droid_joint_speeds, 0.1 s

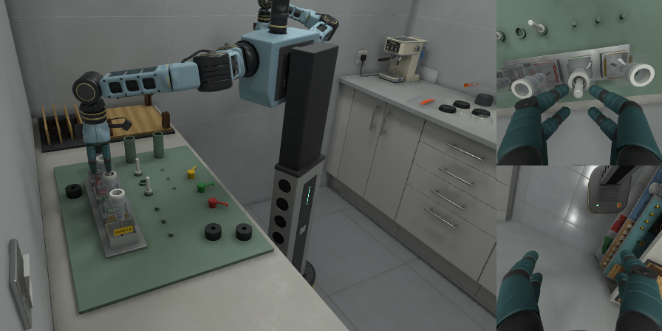R joints 154 84 -129 126 -71 107 132, 339 -331 348, 0 0 -100, 0 100 0, 112, tips 19 -66 131, 19 66 131, -19 66 131, -19 -66 131. L joints 74 127 -87 89 -79 79 108, 158 681 209, 3 -1 -100, -84 54 -3, 28, tips 19 22 131, 19 -22 131, -19 -21 131, -19 21 131. Torso joints 798. Base. Camera -693 1189 736, 50 -72 -48, -80 -60 6

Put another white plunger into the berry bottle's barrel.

[0.00, 0.00, 0.00, 0.00, 0.00, 0.00, 0.00, 0.00, 0.000, 0.000, 0.000, 0.000, 0.000, 0.000, 0.000, 0.000, 0.000, 0.000, 0.000, 0.000, 0.02, 0.22, 0.34, 0.48, -0.02, 0.32, 0.06, 0.75, 0.000, 0.000, 0.000, 0.000, 0.000, 0.000, 0.000, 0.000, 0.000, 0.000, 0.000, 0.000, -0.001, 0.000, 0.000, 0.00]
